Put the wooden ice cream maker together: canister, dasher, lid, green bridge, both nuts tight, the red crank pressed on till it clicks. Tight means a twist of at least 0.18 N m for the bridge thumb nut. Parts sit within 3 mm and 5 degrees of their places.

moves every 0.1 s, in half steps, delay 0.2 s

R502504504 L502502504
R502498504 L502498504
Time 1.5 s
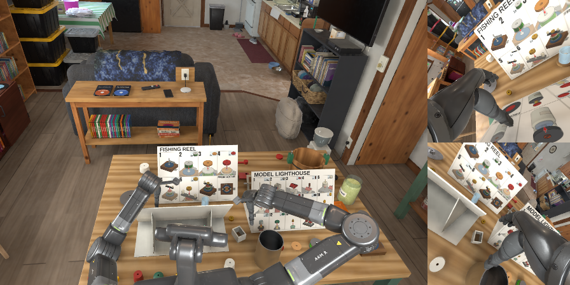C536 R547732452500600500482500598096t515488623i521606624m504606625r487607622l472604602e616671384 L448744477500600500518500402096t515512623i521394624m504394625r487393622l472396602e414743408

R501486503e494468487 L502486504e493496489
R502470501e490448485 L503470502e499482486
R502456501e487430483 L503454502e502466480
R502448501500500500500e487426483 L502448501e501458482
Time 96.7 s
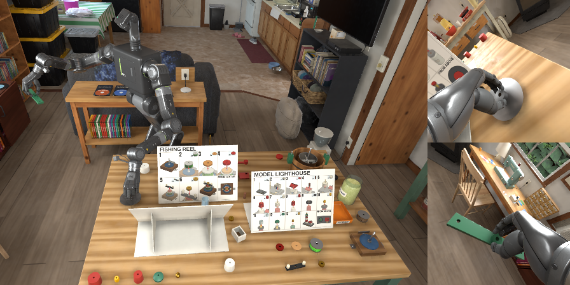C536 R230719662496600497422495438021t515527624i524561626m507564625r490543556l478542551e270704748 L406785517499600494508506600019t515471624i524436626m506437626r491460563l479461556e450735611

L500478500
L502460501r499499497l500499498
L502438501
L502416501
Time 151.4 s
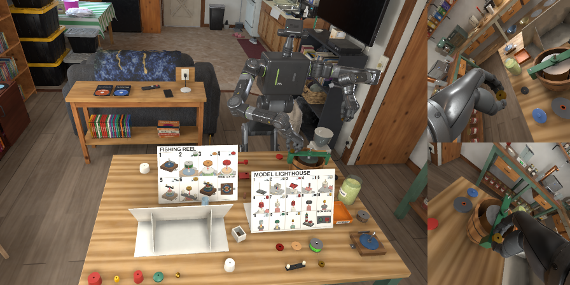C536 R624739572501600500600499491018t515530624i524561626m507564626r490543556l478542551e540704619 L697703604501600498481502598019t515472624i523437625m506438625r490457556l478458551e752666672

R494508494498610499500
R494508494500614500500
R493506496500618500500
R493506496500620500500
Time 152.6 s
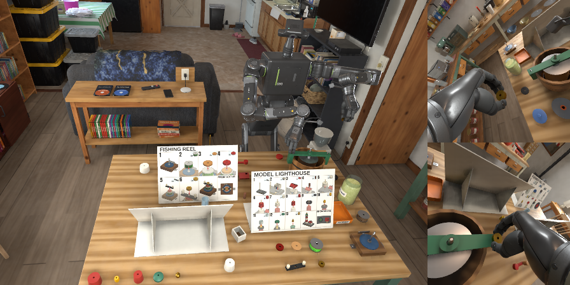C536 R624739571500600498445499416018t515529624i523561626m507564626r490543556l478542551e562709616 L697703603501600498481502598019t515472624i523437625m506438625r490457556l478458551e752666671

R496506500503612502500e607398485
R496506500502614501500e608426500
R496506500503614499500e600450512
R497504501501598498500e588468513
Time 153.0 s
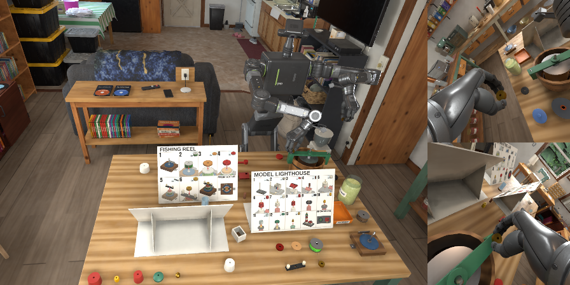C536 R624739571498600499406498466018t515529624i523560625m507563626r490543556l478542551e574684608 L698703603501600498481502598019t515472624i523437625m506438625r490457556l478458551e752666672

R500504500501574498500e569484514
R500504500501546498500t500513497i499496499m499494498
hold
hold
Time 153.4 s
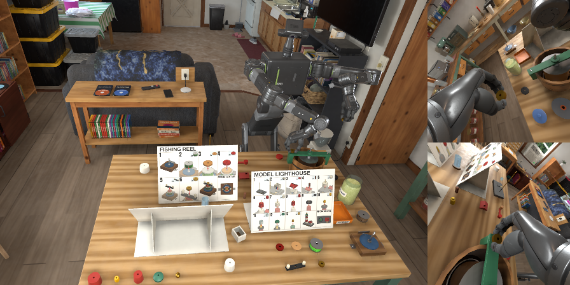C536 R623739571498600499404498529018t515528624i523559625m507563626r490543556l478542551e588677610 L697703603501600498481502598019t515472624i523437625m506438625r490457556l478458551e752666671

R501506498t500512497
Rt500506499i500498500m500497499
R501506498502494501500t500499500i500500499m501500500
R500506500502472501500t500499500i500501500m500501500
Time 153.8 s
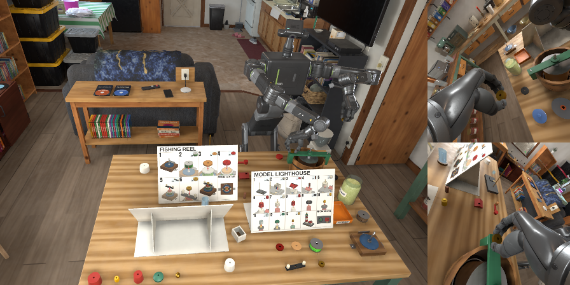C536 R623739571498600500407499538019t515528624i523560626m506563626r490543556l478542551e590678610 L697703603501600498481502598019t515472624i523437625m506438625r490457556l478458551e752666672

R501506498503444499500t500499500i500502500m500502500
R501506498501412498500t499498500i500502500m500503500
R500504496501390498500t499497500i500503500m500504500e444454487
R499504497500378500500t499494500i500510500m500507500r500500503l500499501
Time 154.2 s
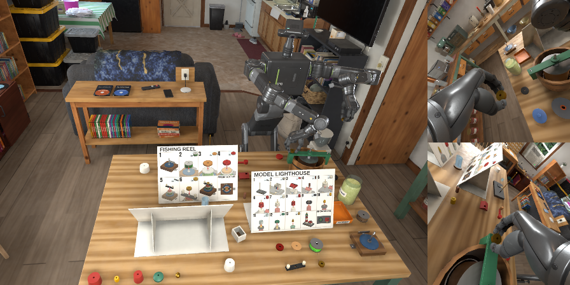C536 R623739571498600500401498515023t516525625i523562626m507564626r490543556l478542551e587677609 L697703603501600498481502598019t515472624i523437625m506438625r490457556l478458551e752666672

R498504496502376501500t500497500i500510500m500505500r500499504l501498505
R498506499502374501500t500500499i500506500r500496505l500498503
R498502499501376498500t500502500i500501500r500498505l501498505
R498502499501374498500i500499500m500500499r500500504l500499504
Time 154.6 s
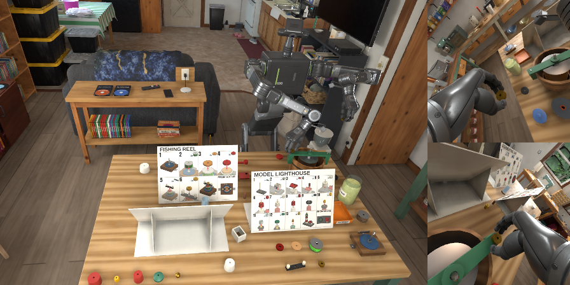C536 R623739571498600499420498441036t515521625i524572626m507571626r490542559l478540554e573669607 L697703603501600498481502598019t515472624i523437625m506438625r490457556l478458551e752665672

R498504499501376498500r500501503e413468513
R499504497500376500500i500499500r500500502l500500502
R498504499500378500500l501500502
R498502496501386498500r500499501e435476522
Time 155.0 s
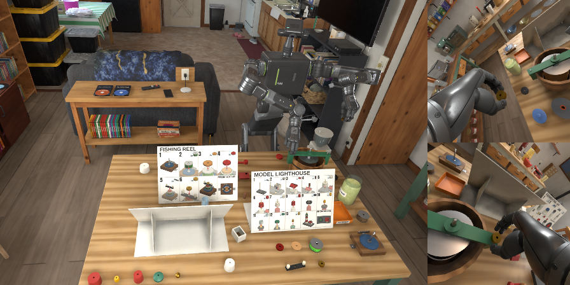C536 R623739571500600498489498401034t515523625i524571626m507571625r490541564l478539558e553664608 L697703603501600498481502598019t515472624i523437625m506438625r490457556l478458551e752665672

R496502495503396499500r500500501
R498502492503410499500
R500502493501426498500
R499502490501440498500
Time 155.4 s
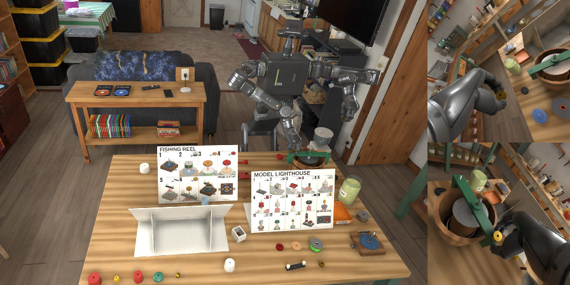C536 R623740572500600499559499419033t515523625i524571626m507571625r490540566l479539560e538660613 L697703603501600498481502598019t515472624i523437625m506438625r490457556l478458551e752666672

R497502489500446500500
R497502489500446500500e492536498
R497504493502446501500e488562497
R497504493503442499500e495570497
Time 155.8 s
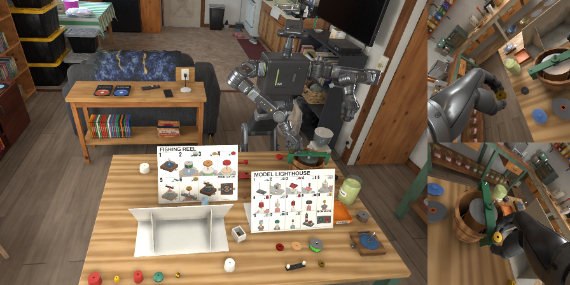C536 R623739572501600499586499449033t515523625i524571626m507571625r490540566l479539560e537659613 L698703603501600498481502598019t515472624i523437625m506438625r490457556l478458551e752666672

R498504492500430500500e512580496 Lt501486496
R499504495500418500500
R499502495500404500500
R500504493500390500500
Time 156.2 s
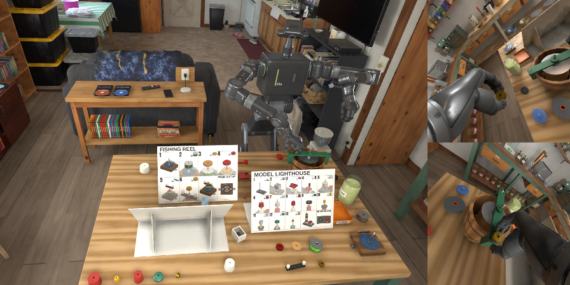C536 R623740572501600500599499488033t515523625i524571626m507571625r490540566l479539560e534675613 L697703603501600498481502598019t515472624i523437625m506438625r490457556l478458551e752666672

R500504493500380500500
R501502494500376500500
R501502491500386500500
R502502489499406502500
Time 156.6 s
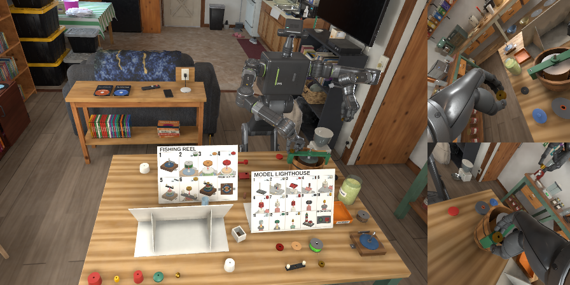C536 R623740571502600501583498556033t515523625i524571626m507571625r490540566l479539560e550684610 L697703603501600498481502598019t515472624i523437625m506438625r490457556l478458551e752666672

R500502488498434503500
R499502490498466503500
hold
hold
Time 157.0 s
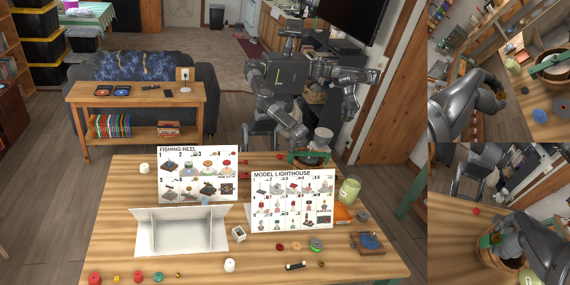C536 R624739571502600501540498592033t515523625i524571626m507571625r490540566l479539560e575683608 L698703603501600498481502598019t515472624i523437625m506438625r490457556l478458551e752666672

hold
R500504488t500504500i500497500m500498501
Rt500506500i500494500m500495501
R500502488500502500500t500506500i500494500m500495500
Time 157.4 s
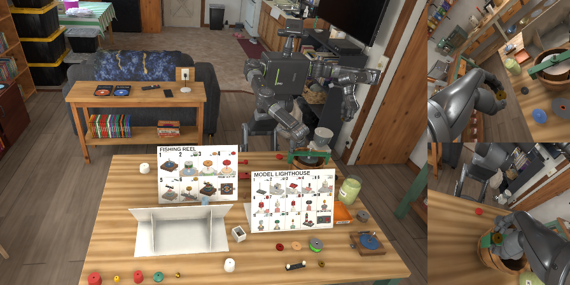C536 R623739571501600501538499592033t515523625i524571626m507571625r490540566l479539560e577683608 L697703603501600498481502598019t515472624i523437625m506438625r490457556l478458551e752666672

Rt500506500i500494500m500494500
R498502487500504500500t500505500i500494500m500498500
R498502487500504500500i500499499
R497504489502516501500t500505499i499497499m499496498l500500499e474488493
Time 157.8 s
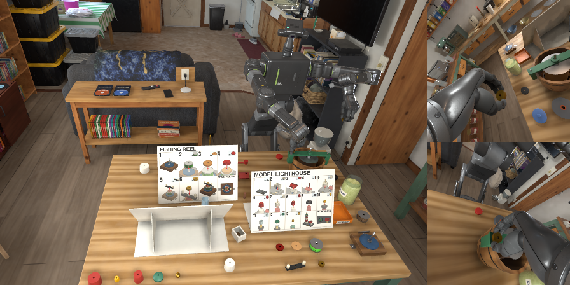C536 R623739571501600501539499592021t515529625i524564626m507567626r490540566l479539560e577683608 L697703603501600498481502598019t515472624i523437625m506438625r490457556l478458551e752666672

R498504492502530501500t501508497i499494498m499493497r500500497l500500498
R497504493500562500500t501511496i499492498m499491496l500500497
R497502493500592500500r500500497
R497502493499616497500r500500497l501501497e342498514
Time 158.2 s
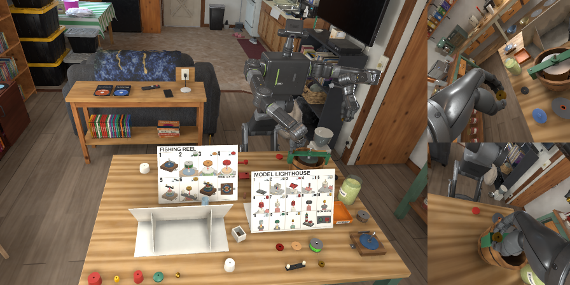C536 R623739571500600501551499586019t515531625i524564626m506567626r490540564l479539558e574682608 L698703603501600498481502598019t515472624i523437625m506438625r490457556l478458551e752666672

R497502493499622497500r500500497
R497502493499618497500r500500497l501501498e375470529
R497502493499606497500r500500497l500500498e411448523
R498500492499594497500
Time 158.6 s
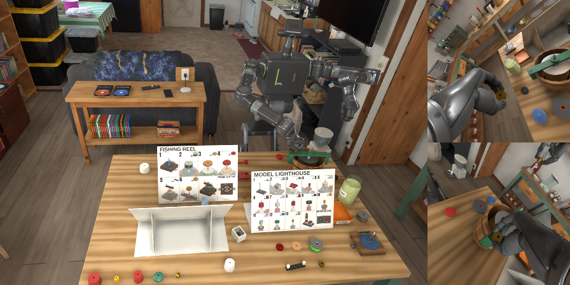C536 R623739571500600500595500531018t515532624i525564626m506566625r490540561l479540555e547683610 L697702603501600498481502598019t515472624i523437625m506438625r490457556l478458551e752666672

R498500492499582497500i498492498m500493498r500501497l500500498e463430510
R496502491499572497500
R496502491499568497500
R495500492498566499500r499501499l500501499e504456498
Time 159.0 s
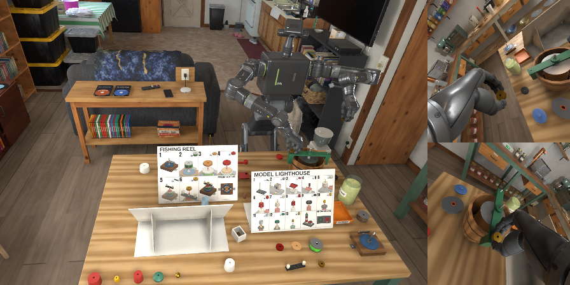C536 R623739572500600500596500473018t516531624i525563626m506565625r491541558l479540553e534675614 L697703603501600498481502598019t515472624i523437625m506438625r490457556l478458551e752666672

R495502492498568499500
R495502492500568500500
R495502492500578500500r500502499l500501499
R496500491500594500500
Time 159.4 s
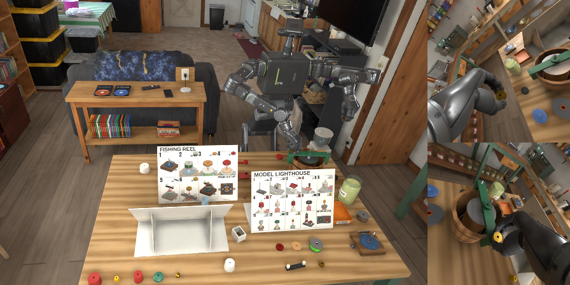C536 R623739572501600499576499435018t515531624i525563626m506565625r490542556l478541552e533668614 L698703603501600498481502598019t515472624i523437625m506438625r490457556l478458551e752665672

R496500491497608501500e569512474
R496500491497618501500e591508469
R496500491497624501500e613504468
R495502492499628502500t499512497m501496499e624514472
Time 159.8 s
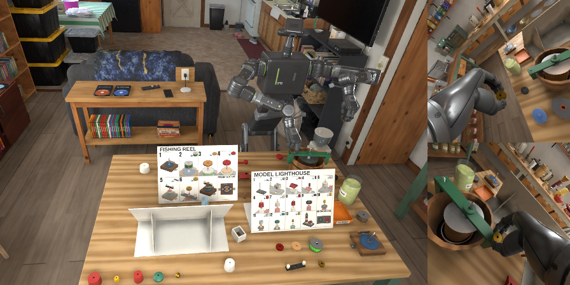C536 R623739572501600499525499403018t516531624i525563626m506564625r490543556l478542551e538671612 L697703603501600498481502598019t515472624i523437625m506438625r490457556l478458551e752665672

R497500493499628502500e634520480
R497502493501628503500
R496502495501628503500e630514497
R496502495502628501500i499496498m500497498e627492502
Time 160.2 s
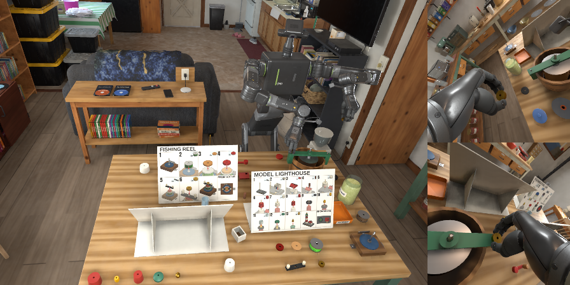C536 R624739571500600498446499416019t514529625i524561625m507564626r490543556l478542551e556674607 L698703603501600498481502598019t515472624i523437625m506438625r490457556l478458551e752666671

R496500495501626503500e622478511
R498500496502626501500e615494516
R498500496502614501500t504514496m500497499
R498502496502590501500e576510521
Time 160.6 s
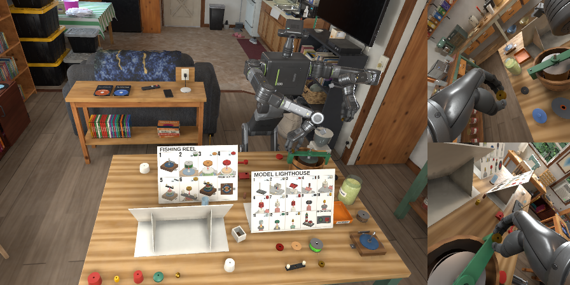C536 R624739571499600499402499483019t513529625i524561625m507564625r490543556l478542551e576676607 L698703603501600498481502598019t515472624i523437625m506438625r490457556l478458551e752666671

R498500496500560500500
R498500496500530500500
hold
hold
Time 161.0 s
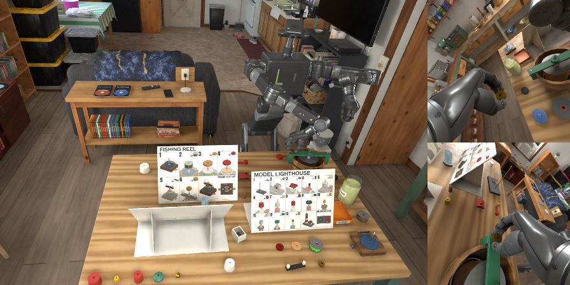C536 R623739571498600500407498536019t513529624i524562625m507565625r490543556l478542551e590678610 L697703603501600498481502598019t515472624i523437625m506438625r490457556l478458551e752666671

Rt504511497
R498500496500494500500t501505499i499498500m500498500
R498502496500472500500t499500500i500501500m500501500
R498502496500446500500t500499500i500501500
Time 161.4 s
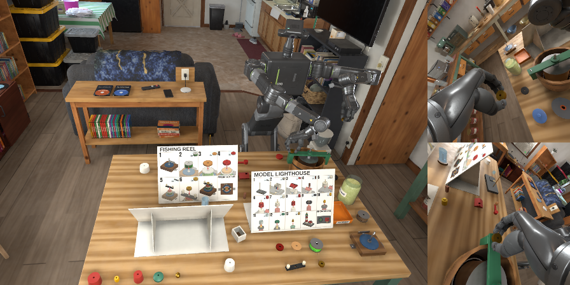C536 R623739571498600500407498538019t514529624i524562625m507565625r490543556l478542551e590678610 L697703603501600498481502598019t515472624i523437625m506438625r490457556l478458551e752666671

R499502495503414499500t500499500i500502500m500502500
R499502497503392499500t500499500i500503500m500503500e447456487
R499502497502378501500t499496499i500505500m500505500
R497504501500374500500t500495499i500506500r500499502l500499501
